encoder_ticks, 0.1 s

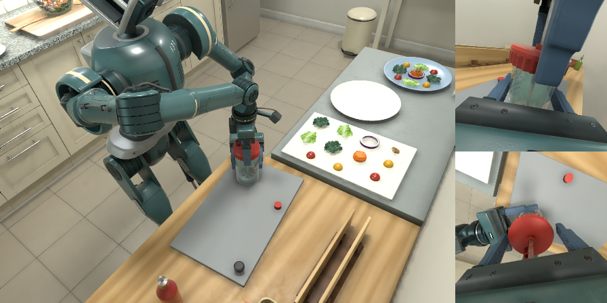R joints 113 11 -113 100 -69 69 47, 397 9 1003, 0 0 -100, 57 -83 0, 98. L joints 14 42 -54 117 -48 1 -97, 403 -1 947, 53 -85 0, -85 -53 -1, 71. Torso joints 423. Base. Camera 791 -590 1715, -43 56 -71, 83 55 -7
3339,2168,759,3191,1263,2830,2580,98,2213,2520,1431,3380,1501,2056,945,71,423,0,0,2048

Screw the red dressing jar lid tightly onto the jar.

3309,2182,794,3197,1227,2858,2284,98,2211,2519,1433,3379,1500,2058,944,55,423,0,0,2048
